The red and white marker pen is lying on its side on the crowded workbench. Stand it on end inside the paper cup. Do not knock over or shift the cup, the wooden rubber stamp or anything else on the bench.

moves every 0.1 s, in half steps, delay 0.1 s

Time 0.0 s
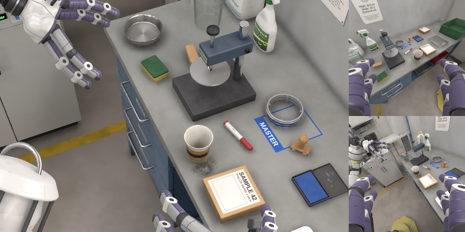C553 R520773387482548586595532502202t529383735i529616735m471616735r471384735e574832266 L444788531580559491484506401202t529617735i529383734m471383734r471617734e291818526

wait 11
Le510514506
Le515520508
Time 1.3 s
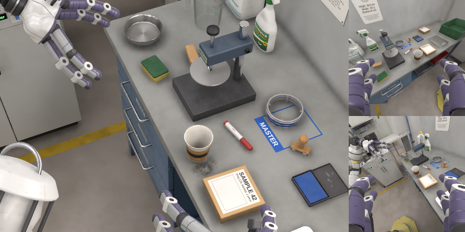C553 R520772387482548586595532502202t529383735i529616735m471616735r471384735e574832266 L444788531580559491484506401202t529617735i529383734m471383734r471617734e292819526

Le521520509
L500502500e523520510
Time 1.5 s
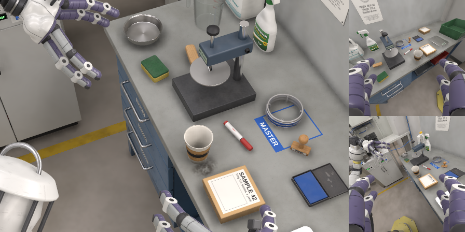C553 R521772387482548586595532502202t529383735i529616735m471616735r471384735e574832266 L444788531580559491484506401202t529617735i529383734m471383734r471617734e295822527

Le529526512
Le529528512
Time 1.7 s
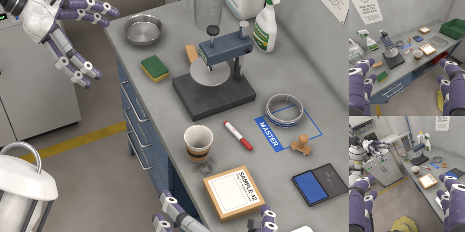C553 R520773387482549586595532502202t529383735i529616735m471616735r471384735e574832266 L444788531580559491484506401202t529617735i529383734m471383734r471617734e298826529

Le536526513
Le543530514
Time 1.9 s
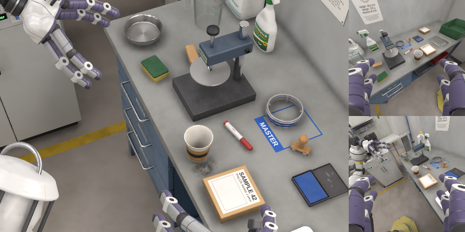C553 R521773387482549585595532502202t529383735i529616735m471616735r471384735e574832266 L444788531580559491484506401202t529617735i529383734m471383734r471617734e302829530

Le548532513
Le545530513
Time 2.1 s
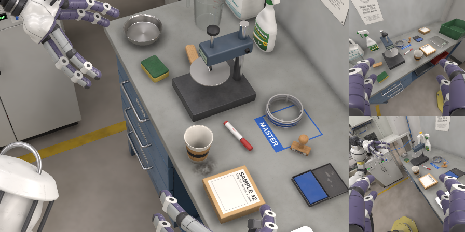C553 R520772387482548586595532502202t529383735i529616735m471616735r471384735e574832266 L444788531580559491484506401202t529617735i529383734m471383734r471617734e308834532

Le549528513
Le551528512
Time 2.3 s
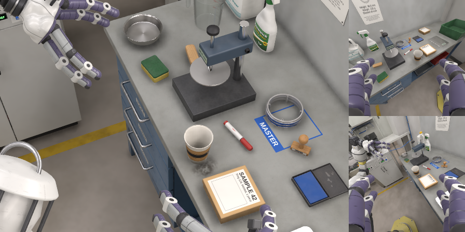C553 R520773387482549585595532502202t529383735i529616735m471616735r471384735e574832266 L444788531580559491484506401202t529617735i529383734m471383734r471617734e313838533

Le553526511
Le545516508
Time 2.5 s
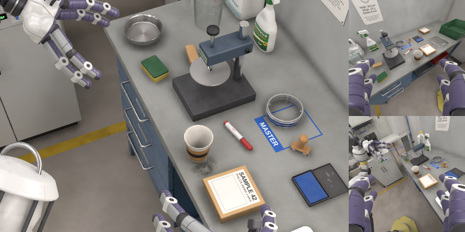C553 R521772387482549585595532502202t529383735i529616735m471616735r471384735e574832266 L444788531580559491484506401202t529617735i529383734m471383734r471617734e319841534

hold
hold
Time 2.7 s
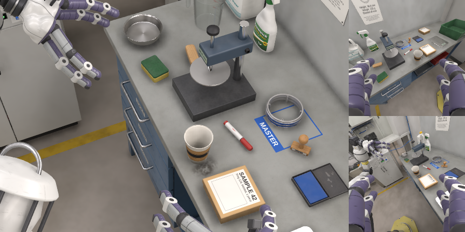C553 R521772387482549585595532502202t529383735i529616735m471616735r471384735e574832266 L445788531580559491484506401202t529617735i529383734m471383734r471617734e322843534

hold
hold
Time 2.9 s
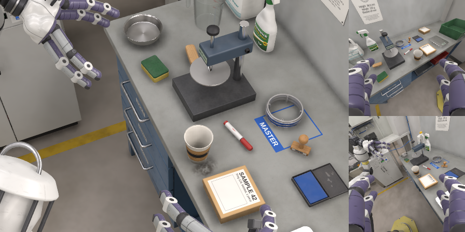C553 R520772387482548586595532502202t529383735i529616735m471616735r471384735e574832266 L444788531580559491484506401202t529617735i529383734m471383734r471617734e322842534

L516496496501502502500t500496500i500504500m500504500r500496500
L532492492502504504500t500488500i500512500m500512500r500488500
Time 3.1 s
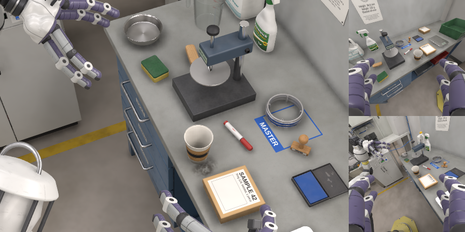C553 R520773387482548586595532502202t529383735i529616735m471616735r471384735e574832266 L445788531580560491484506401202t529617735i529383734m471383734r471617734e322841535

L548490488503504505500t500488500i500512500m500512500r500488500e506454511
L554490487502506504500t500490500i500511500m500511500r500489500e517454511
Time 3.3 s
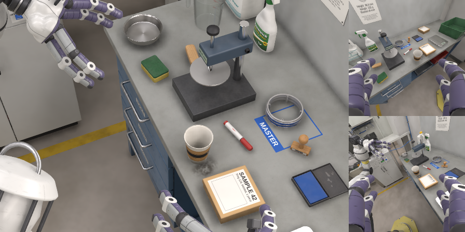C553 R521773387482549585595531502202t529383735i529616735m471616735r471384735e574832266 L449787529578561490482506402192t529609735i529392735m471392735r471608735e324835536

L560490485502508504500t500494500i500511500m500511500r500489500
L568494483502508504500t500495500i500511500m500511500r500489500
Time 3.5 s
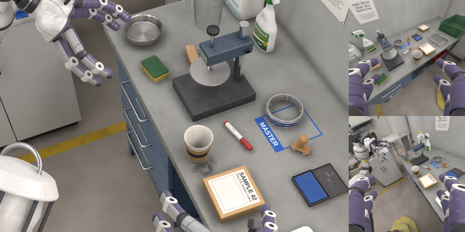C553 R520772387482549585595531502202t529383735i529616735m471616735r471384735e574832266 L455786528576564488479507402180t529603735i529398735m471398735r471602735e331831538

L574498482503508505500t500495500i500511500m500511500r500489500
L581498478504510507500t500493500i500511500m500511500r500489500
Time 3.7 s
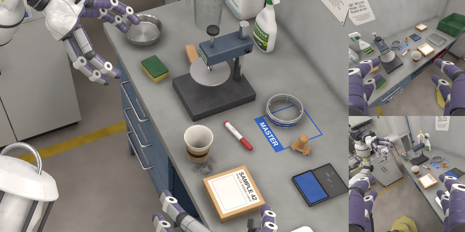C553 R521773387482549585595532502202t529383735i529616735m471616735r471384735e574832266 L463786526574566486476507403169t529599735i529405735m471405735r471595735e341830540

L589502476507512510500t500492500i500511500m500511500r500489500e587468506
L592510477506512511500t500492500i500511500m500511500r500489500e576456503
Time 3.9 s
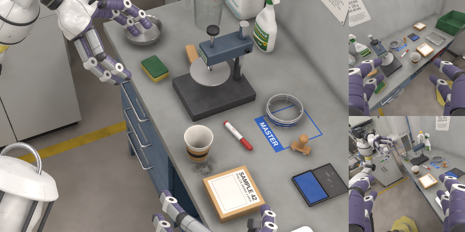C553 R520772387482549585595531502202t529383735i529616735m471616735r471384735e574832266 L472786523570569483471507405158t529595735i529412735m471412735r471588735e352826540

L590510478506512511500t500492500i500511500m500511500r500489500e564454501
L586514480506510508500t500491500i500512500m500512500r500488500e566460497
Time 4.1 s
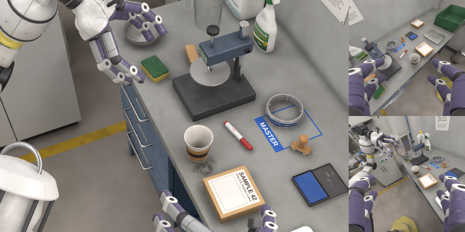C553 R521773387482549585595531502202t529383735i529616735m471616735r471384735e574832266 L481787520565573481465507406146t529590735i529418735m471418735r471582735e361821540

L588518479506510508500t500491500i500512500m500512500r500488500e575476492
L587524477506512508500t500491500i500512500m500512500r500488500e566470493
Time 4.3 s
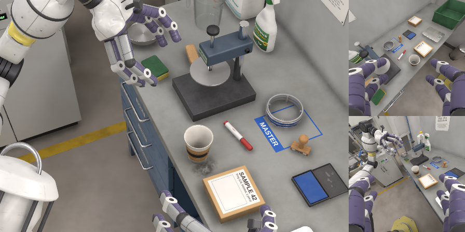C553 R520773387482549585595531502202t529383735i529616735m471616735r471384735e574832266 L491789518561577480460507409133t529584735i529426735m471426735r471574735e370817539

Re500502500 L584528479506512508500t500491500i500512500m500512500r500488500e558468490
L580532481506510508500t500490500i500512500m500512500r500488500e567480485
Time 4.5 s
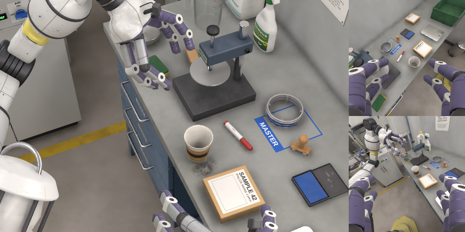C553 R521773387482549585595532502202t529383735i529616735m471616735r471384735e574832266 L500792515556580478455507411120t529578735i529433735m471433735r471567735e378813538

L584536479506510508500t500490500i500512500m500512500r500488500e568482483
L584540479507510510500t500490500i500512500m500512500r500488500e554470483
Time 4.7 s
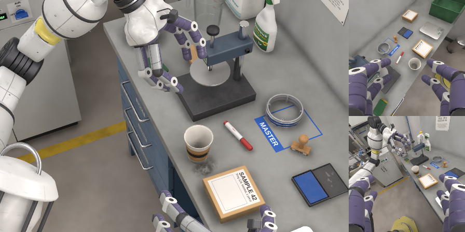C553 R520772387482549585595531502202t529383735i529616735m471616735r471384735e574832266 L509796513551583476450506414107t529572735i529440735m471440735r471560735e387810536

L577544480507510510500t500489500i500512495m500512495r500488495e555474480
L576546481506510508500t500488500i500512487m500512487r500488487
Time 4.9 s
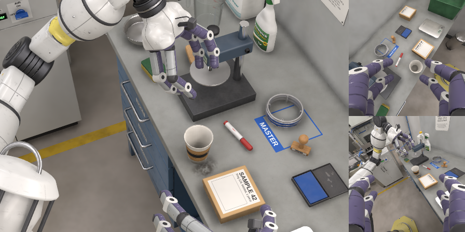C553 R520773387482549585595532502202t529383735i529616735m471616735r471384735e574832266 L518800511545586476445505416093t529566735i529447735m471447735r471553735e394806533

L577552482506510508500t500488500i500512481m500512481r500488481
L572552483506510508500t500488497i500511481m500511481r500489481
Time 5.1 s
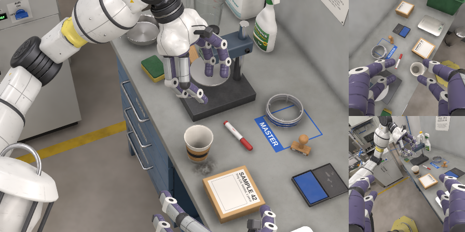C553 R521773387482549585595531502202t529383735i529616735m471616735r471384735e574832266 L526806509540588475441504419076t529558735i529457726m471457726r471543726e402806529

L567554481505508506500t500487489i500511488m500511488r500489488
L568562483507508505500t500488484i500510495m500510495r500490495
